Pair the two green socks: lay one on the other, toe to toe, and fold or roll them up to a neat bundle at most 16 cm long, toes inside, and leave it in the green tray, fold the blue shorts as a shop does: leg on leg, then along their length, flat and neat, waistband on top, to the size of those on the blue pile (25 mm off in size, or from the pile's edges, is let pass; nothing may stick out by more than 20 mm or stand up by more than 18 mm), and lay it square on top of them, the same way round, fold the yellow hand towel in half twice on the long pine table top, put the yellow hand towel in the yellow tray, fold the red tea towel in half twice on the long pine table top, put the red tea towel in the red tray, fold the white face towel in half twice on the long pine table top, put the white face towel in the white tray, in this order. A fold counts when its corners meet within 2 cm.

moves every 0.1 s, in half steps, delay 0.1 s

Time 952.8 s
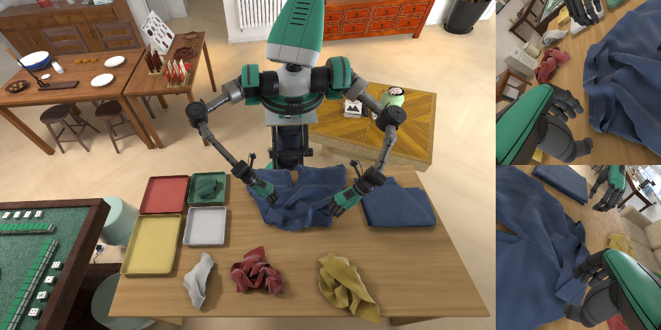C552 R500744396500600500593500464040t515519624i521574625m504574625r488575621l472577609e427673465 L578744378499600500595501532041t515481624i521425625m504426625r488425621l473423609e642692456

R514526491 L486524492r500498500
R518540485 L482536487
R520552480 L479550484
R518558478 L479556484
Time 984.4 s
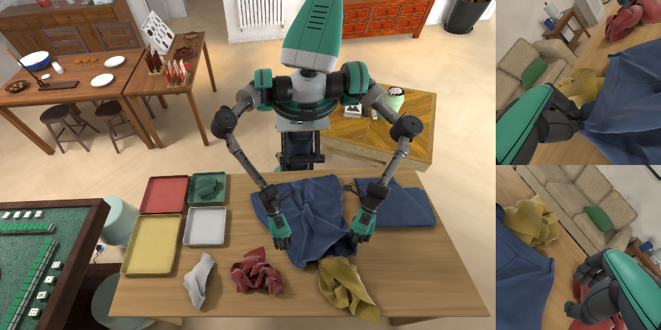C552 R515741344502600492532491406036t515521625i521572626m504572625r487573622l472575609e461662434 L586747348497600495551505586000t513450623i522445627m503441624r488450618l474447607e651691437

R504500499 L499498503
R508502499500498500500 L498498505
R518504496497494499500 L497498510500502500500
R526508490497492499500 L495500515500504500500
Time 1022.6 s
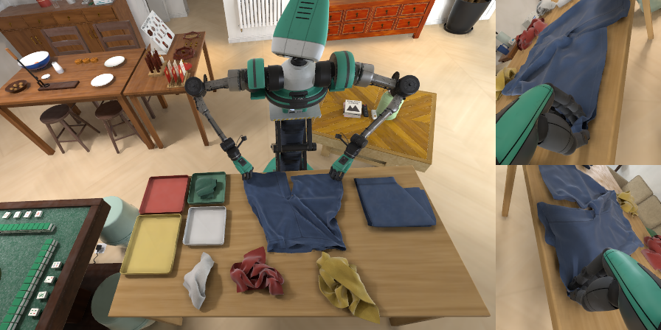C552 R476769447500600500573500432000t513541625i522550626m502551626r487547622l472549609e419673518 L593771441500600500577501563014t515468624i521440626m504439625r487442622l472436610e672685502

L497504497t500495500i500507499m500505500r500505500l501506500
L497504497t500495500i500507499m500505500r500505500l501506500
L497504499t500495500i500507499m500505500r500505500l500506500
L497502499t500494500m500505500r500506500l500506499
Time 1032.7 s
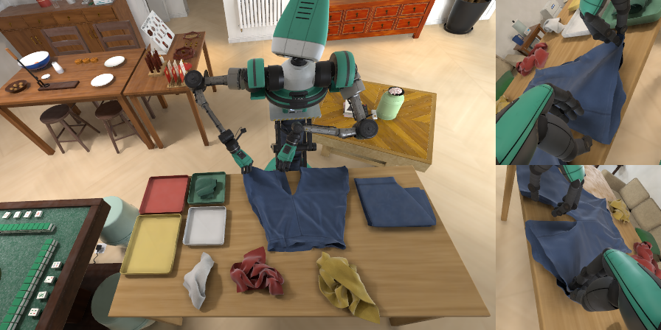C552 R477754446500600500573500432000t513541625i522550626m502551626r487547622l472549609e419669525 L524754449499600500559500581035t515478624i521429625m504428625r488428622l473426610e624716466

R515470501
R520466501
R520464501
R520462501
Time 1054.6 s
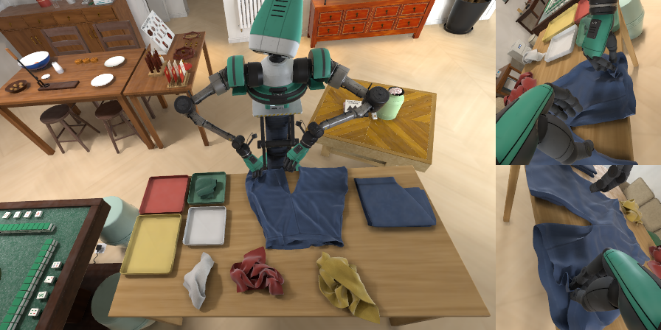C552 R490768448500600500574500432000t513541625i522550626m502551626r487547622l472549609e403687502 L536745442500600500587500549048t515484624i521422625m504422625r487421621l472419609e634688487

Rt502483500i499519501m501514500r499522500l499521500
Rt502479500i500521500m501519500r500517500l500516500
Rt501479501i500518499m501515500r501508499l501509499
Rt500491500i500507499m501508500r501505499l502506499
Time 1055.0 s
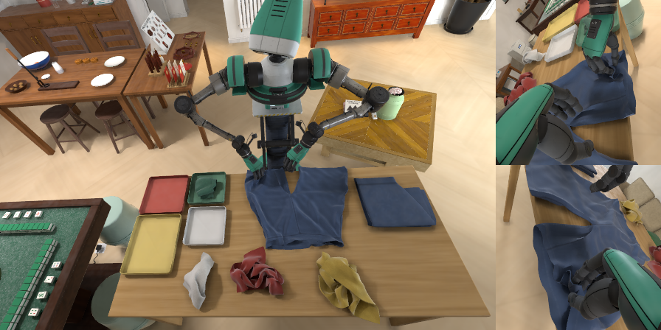C552 R490768448500600500574500432020t515530624i521565626m503564625r487566622l471568610e403687502 L536745442500600500587500549048t515484624i521422625m504422625r487421621l472419609e634688487

Rt500499500i500501500m500502500l501504499
hold
hold
R501498502r500501500
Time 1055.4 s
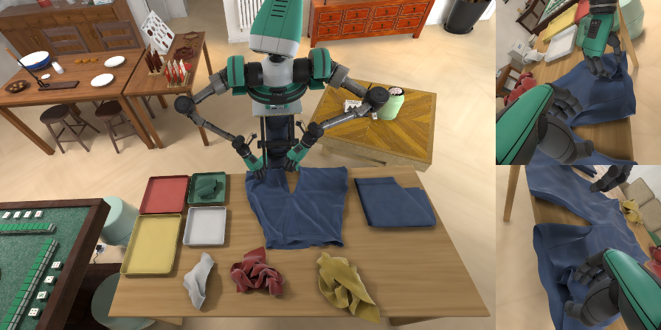C552 R490768448500600500574500432034t515522624i521571625m504572625r488571621l472574609e403687502 L536745442500600500587500549048t515484624i521422625m504422625r487421621l472419609e634688487

hold
R500498500
R500498500
hold
R500498500
R500496500
hold
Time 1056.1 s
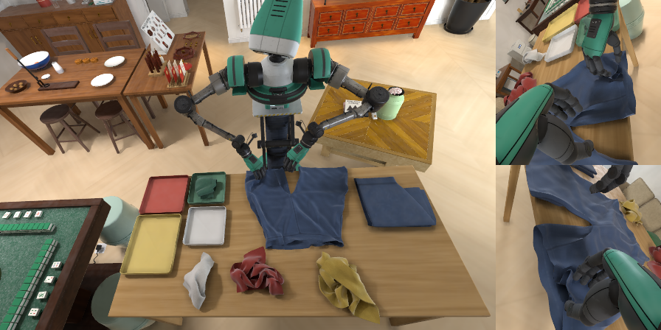C552 R490768448500600500574500432034t515522624i521571625m504572625r488572621l472574609e403687502 L536745442500600500587500549048t515484624i521422625m504422625r487421621l472419609e634688487

hold
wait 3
R500494500
R500486500
R498474501500498500500
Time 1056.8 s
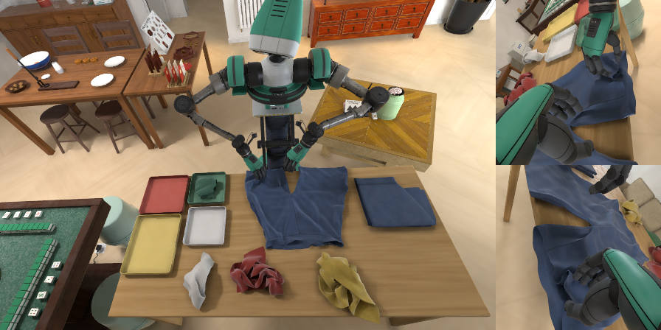C552 R490767448500600500574500432034t515522624i521571625m504572625r488572621l472574609e403687502 L536745442500600500587500549048t515484624i521422625m504422625r487421621l472419609e634688487

R496464500500494500500
R492460496500490500500
R488462496500488500500
R480468497500486500500
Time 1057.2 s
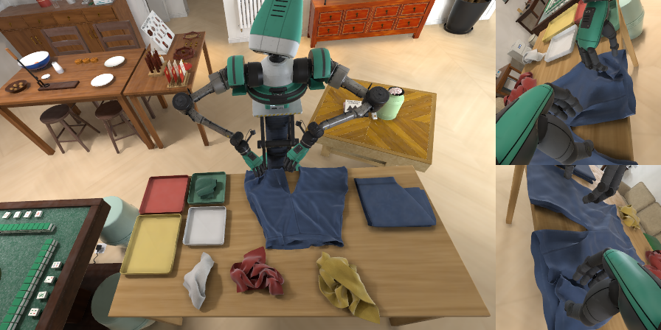C552 R489760448500600500576500435034t515522624i521571625m504572625r488572621l472574609e401684504 L536745442500600500587500549048t515484624i521422625m504422625r487421621l472419609e634688487

R471476496500484500500
R460484496502482499500
R454486496502480499500
R454490496500482500500
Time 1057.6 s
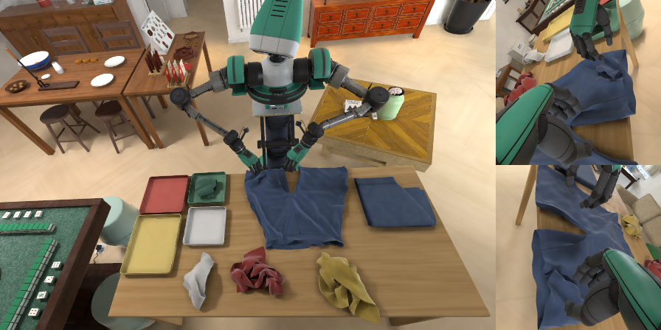C552 R483755447500600500583500444034t515522624i521571625m504572625r488572621l472574609e399679508 L536745442500600500587500549048t515484624i521422625m504422625r487421621l472419609e634688487

R458494496500484500500
R469496497500486500500
R480498497500492500500
R489500500500496500500
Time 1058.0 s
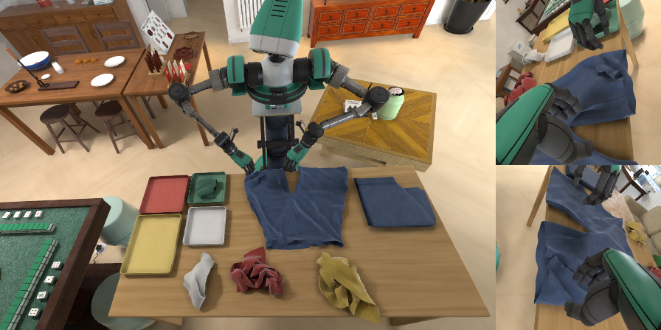C552 R474753447500600500589499455034t515522624i521571625m504572625r488572621l472574609e397677512 L536745442500600500587500549048t515484624i521422625m504422625r487421621l472419609e634688487

hold
hold
hold
R503504501t500497500i500503500m500503500r500503500l500503500 L496502501t500499500i500501500m500501500r500501500l500501500
R503510501 L490506502500502500500
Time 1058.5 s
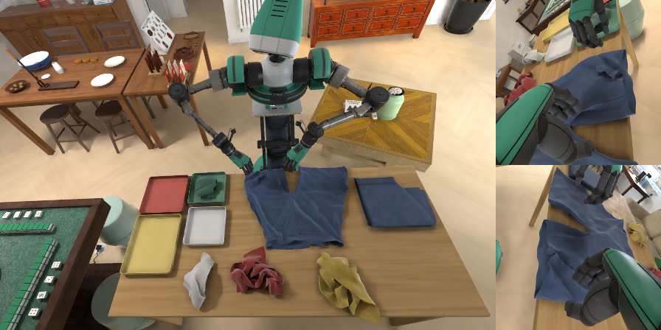C552 R473753447501600500590499457034t515522624i521571625m504572625r488572621l472574609e397677513 L536745442500600500587500549048t515484624i521422625m504422625r487421621l472419609e634688487

R503520503500498500500 L482514503500506500500
R504528505 L472522504500510500500
R505536507500498500500 L464528507500512500500
R505542507500496500500 L458532507500514500500
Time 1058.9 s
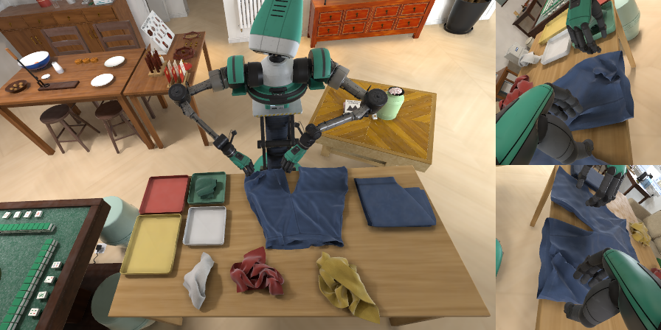C552 R474757447500600500590499457040t515520624i521574626m504574625r488575621l472577609e397678512 L532748443500600500589500545046t515484624i521422625m504423625r487422621l472420609e632690484

R505546509500496500500 L454534509500516500500
R505544509500496500500 L454534509500514500500
R505538509 L459530509500512500500
R505530507500498500500 L467524508500510500500
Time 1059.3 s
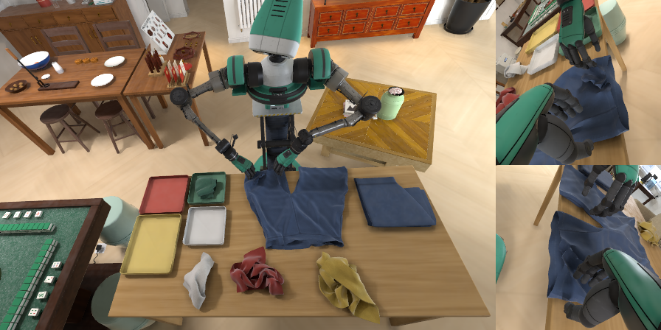C552 R475767449500600500592500460040t515520624i521574626m504575625r488575621l472577609e399681509 L523755444500600500594500535046t515483624i521422625m504423625r487422621l472420609e624695479

R502522506500498500500e505502490 L478516504498508501500
R501514504 L487510500
L494504500501502502500
hold
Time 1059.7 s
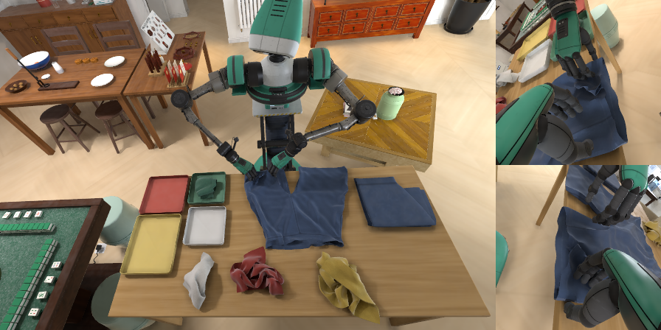C552 R476772450501600500592499461039t515520624i521574625m504574625r488575621l472577609e400682507 L517759445500600499595500530046t515483624i521422625m504423625r487422621l472420609e620697477

L500498500500500500500
Rm500501501
hold
Rt500503500i501498500m500498501r500498500l500496500 L500500500
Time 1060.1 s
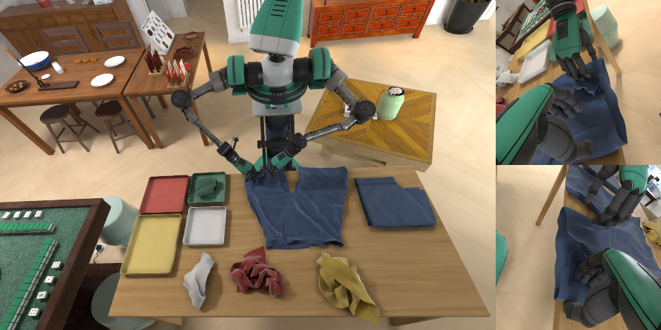C552 R476772450501600500592499461039t515520624i521573625m504574625r488575621l472577609e400682507 L517759445500600500596500530046t515483624i521422625m504423625r487422621l472420609e620698477

R500504500t500505500i500495500m500495500r500495500l500494500
hold
Rt500504500i500495500m500495500r500495500l500494500
R496504501501500502500t500503500i500495500m500495500r500495500l500495500
R498504501t500503500i500495500l500495500
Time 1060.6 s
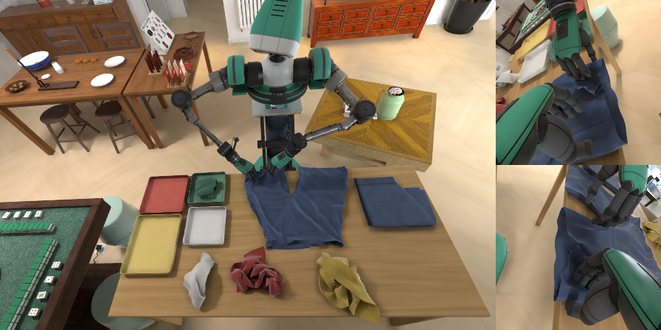C552 R476772450501600500592499461030t515524624i521569625m504570625r488570621l472571609e400682507 L517759445500600500596500530046t515483624i521422625m504423625r487422621l472420609e620698477

R500504500t500504500i500495500m500495500r500495500l500495500
R502504499t500504500i500495500m500495500r500496500l500495500
Rt500504500i500495500r500496500l500495500
R500504500t500504500i500495500m500495500r500495500l500495500
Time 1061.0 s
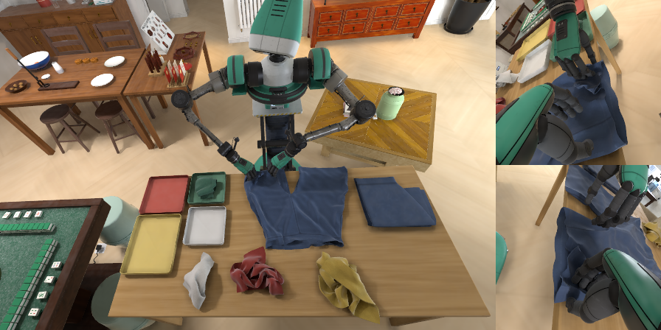C552 R477772449501600499592499461021t515528624i521564625m504564625r488564621l472564609e400682507 L517759445500600500596500530046t515483624i521422625m504423625r487422621l472420609e620698477

R500504500t500504500i500495500m500495500l500495500
R500504500t500504500i500494500m500495500r500495500l500495500
Rt500505500i500494500m500495500r500495500l500495500
Rt500505500i500494500m500495500r500495500l500495500
